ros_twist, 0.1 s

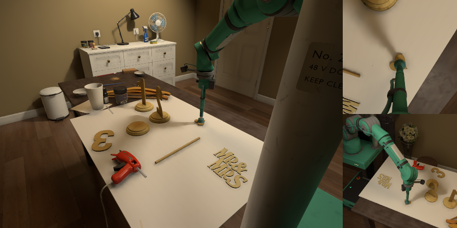R 317 635 12, 0 0 -100, 82 57 0, 0. Camera -233 123 447, 53 71 -47, 80 -60 0

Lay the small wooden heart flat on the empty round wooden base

twist: {linear: {x: -0.025, y: -0.003, z: 0.080}, angular: {x: 0.38, y: -0.09, z: 0.08}}
gripper: {position: 0.000}
